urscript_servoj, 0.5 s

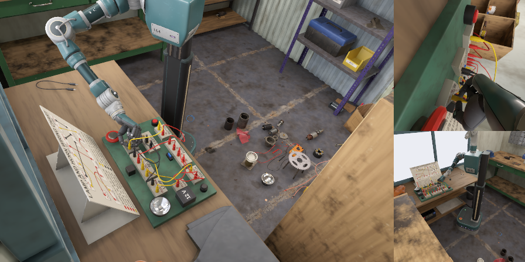R joints 70 31 -116 98 -67 -14 64, 512 103 838, 79 40 -46, -46 89 0, 0, tips 17 35 106, 19 55 108, 6 45 63, -10 43 55, -22 42 51. Torso joints 727. Base. Camera 1112 546 1791, -64 -19 -74, -43 89 14
servoj([1.2224, 0.5361, -2.0234, 1.7106, -1.1677, -0.2430, 1.1137])
rq_move(254)
set_thumb([0.017, 0.035, 0.106])
set_index([0.019, 0.055, 0.108])
set_middle([0.006, 0.045, 0.063])
set_ring([-0.010, 0.043, 0.055])
set_little([-0.022, 0.042, 0.051])
set_torso([0.727])
set_base([0.000, 0.000, 0.0000])

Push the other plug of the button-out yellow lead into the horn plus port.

servoj([1.1996, 0.5328, -2.0096, 1.6919, -1.1920, -0.2329, 1.1260])
rq_move(255)
set_thumb([0.020, 0.048, 0.098])
set_index([0.022, 0.041, 0.098])
set_ring([-0.010, 0.043, 0.056])
set_little([-0.021, 0.041, 0.051])
set_base([0.000, 0.000, -0.0002])
